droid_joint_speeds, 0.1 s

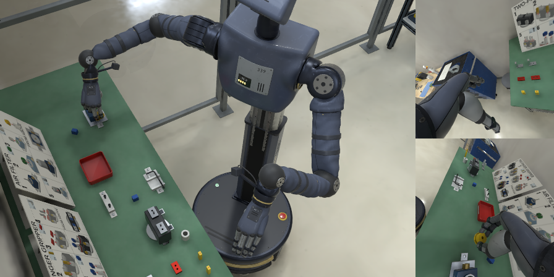R joints -41 48 43 88 95 -69 -71, 278 -573 131, -1 0 -100, 83 56 -1, 17, tips 15 29 124, 24 62 125, 5 61 125, -10 42 56, -22 42 51. L joints 34 22 -19 114 20 -102 27, 554 199 305, 0 0 -100, -100 0 0, 96, tips 15 12 123, 21 -106 124, 4 -106 125, -13 -107 122, -28 -104 102. Torso joints 939. Base. Camera 1194 387 1658, -53 -27 -80, -48 88 2

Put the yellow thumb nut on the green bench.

[-0.10, -0.51, -0.23, 0.72, -1.42, 1.02, 2.31, 0.97, 0.000, 0.000, 0.000, 0.000, 0.000, 0.000, 0.000, 0.000, 0.000, 0.000, 0.000, 0.000, 0.000, 0.000, 0.000, 0.00, 0.00, 0.00, 0.01, 0.00, 0.00, 0.00, 0.00, 0.000, 0.000, 0.000, 0.000, 0.000, 0.000, 0.000, 0.000, 0.000, 0.000, 0.000, 0.000, 0.000, 0.000, 0.000, 0.000, 0.000, 0.000, 0.00]
